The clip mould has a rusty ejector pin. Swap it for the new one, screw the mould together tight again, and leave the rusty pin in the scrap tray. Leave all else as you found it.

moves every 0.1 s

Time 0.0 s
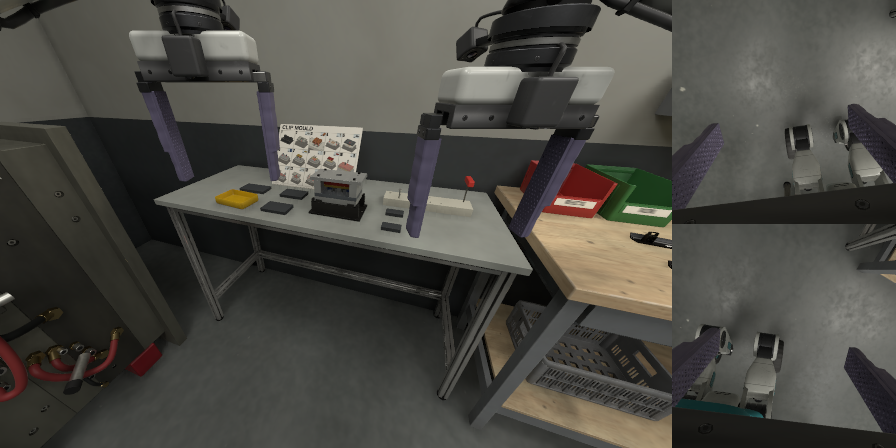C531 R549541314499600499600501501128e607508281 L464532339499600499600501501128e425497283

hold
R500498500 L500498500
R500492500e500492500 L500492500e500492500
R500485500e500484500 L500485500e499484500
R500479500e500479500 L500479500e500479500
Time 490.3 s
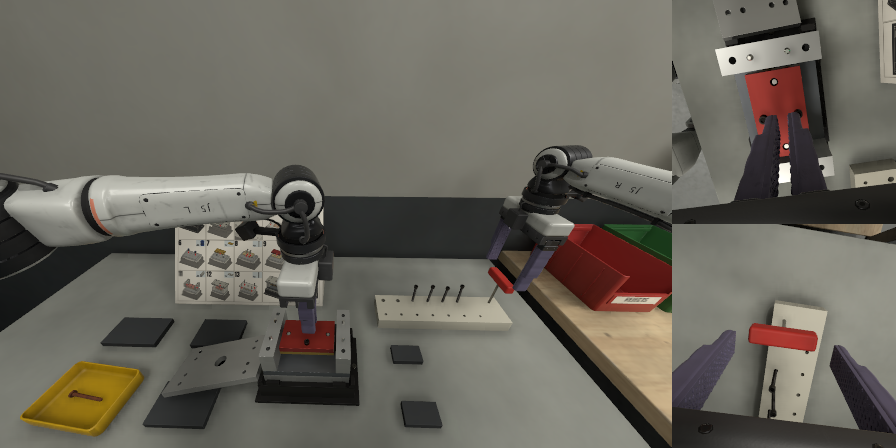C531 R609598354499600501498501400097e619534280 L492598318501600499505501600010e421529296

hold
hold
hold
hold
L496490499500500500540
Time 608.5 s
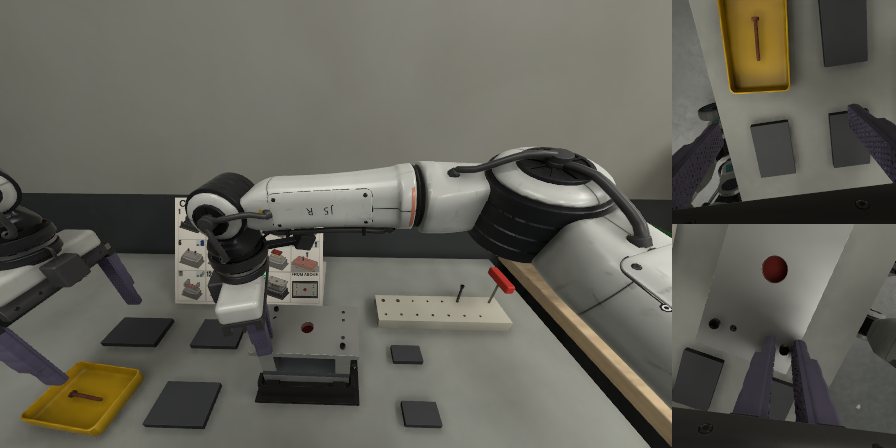C531 R475597308499600501520501402017e549524298 L405592310501600500503500600128e370539245

R500500500500447500500
R500500500500447500500
R500500500500446499500
R500500500500446499500
R500500500500447500500
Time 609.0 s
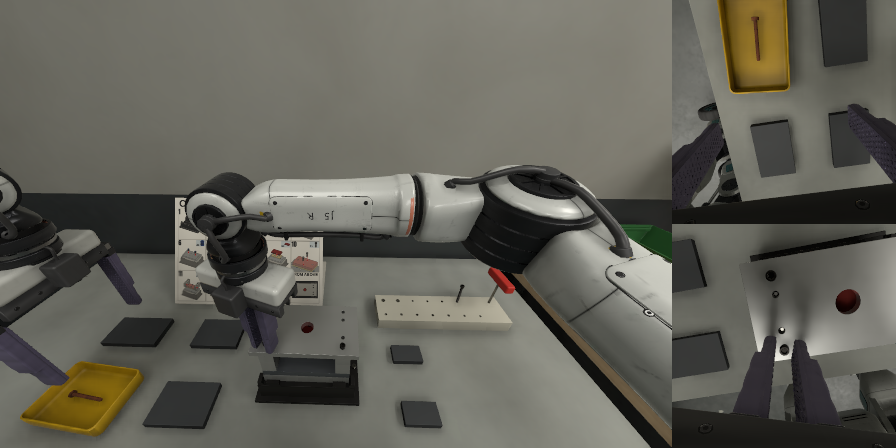C531 R476596309499600500597501476017e549528299 L405592310501600500503500600128e370539245

R500500500500447500500e500501500
R500500500500446500500
R500500500500446500500
R500500500500447499500
R500500500500451499500
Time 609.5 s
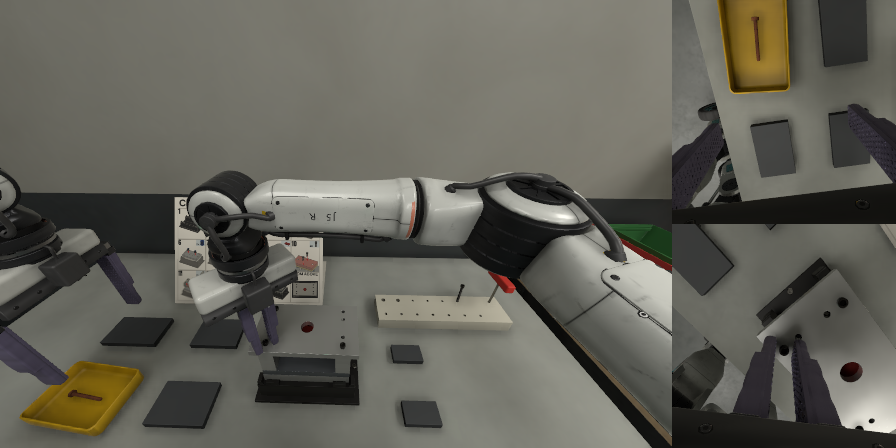C531 R475596310500600499571501570017e549530300 L405592310501600500503500600128e370539245

R500500500500469500500
hold
hold
R500500500500500500483
hold
hold
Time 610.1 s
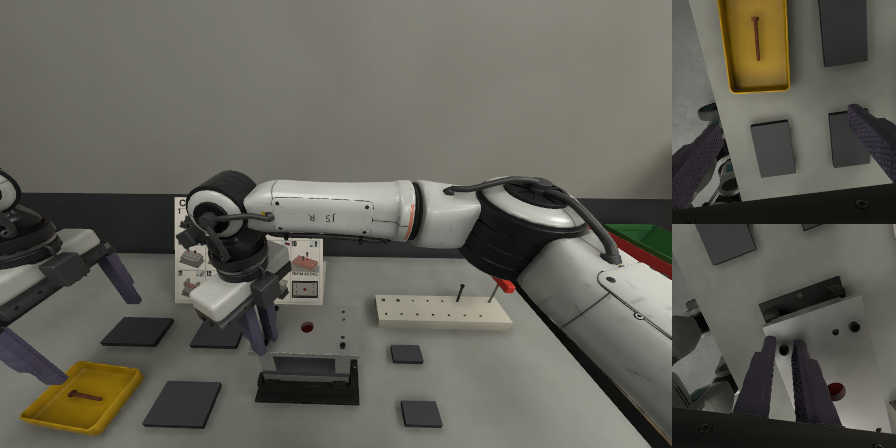C531 R475596310500600499549501587017e550531300 L405592310501600500503500600128e370539245

hold
hold
hold
R500500500500504500500
R500500500500523500500
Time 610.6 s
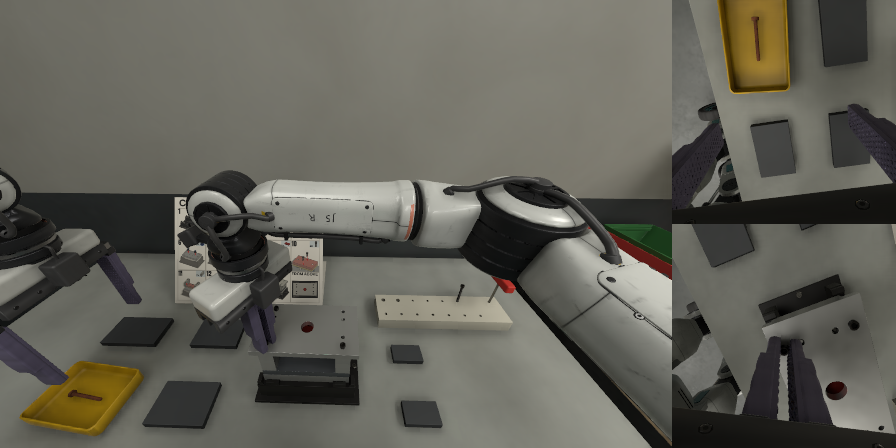C531 R475596310500600499555501583009e550531300 L405592310501600500503500600128e370539245

R499500500500543500500
R499500500500552500500
R499500499500553500500
R500500499500553500500
R500500499500553500500
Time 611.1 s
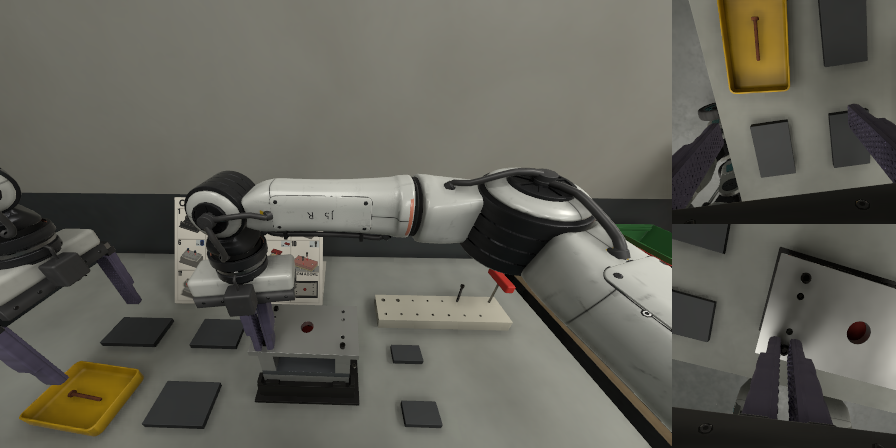C531 R476596309500600499600500500009e549529299 L405592310501600500503500600128e370539245

R500500499500554500500
R500500499500554500500
R500500499500553500500e500491498
R500500500500553501500
R500500500500553501500
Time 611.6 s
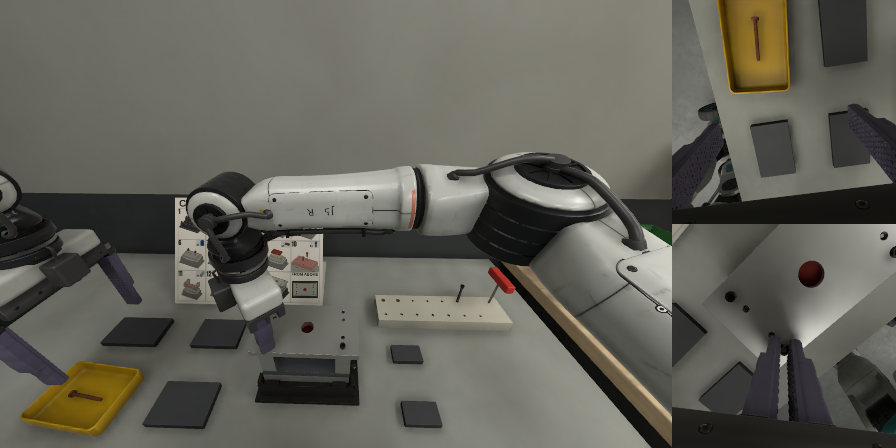C531 R476596308499600500560501420009e549525298 L405592310501600500503500600128e370539245

R500500500500554500500
R500500500500554500500
R500500500500553500500
R500500500500553500500
R500501500500554500500
